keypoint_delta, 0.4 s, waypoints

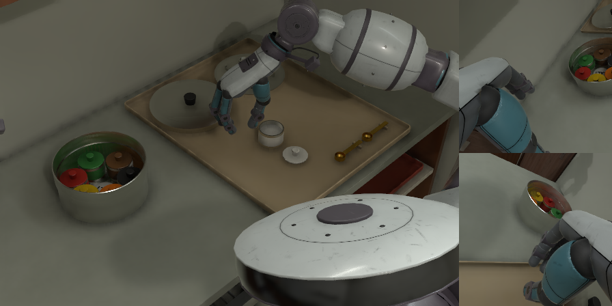R 28 924 1144, -1 100 0, -97 -1 -24, 26, tips 22 35 154, 30 81 155, 6 82 155. L -421 784 822, 0 100 0, 25 0 -97, 119, tips 21 14 152, 30 -130 154, 6 -130 154. Base. Camera 1047, 0 66 75, 100 0 0

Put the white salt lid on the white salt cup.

R616524518505499508502500489t500500500 L500500500500500500500500500 B500500500
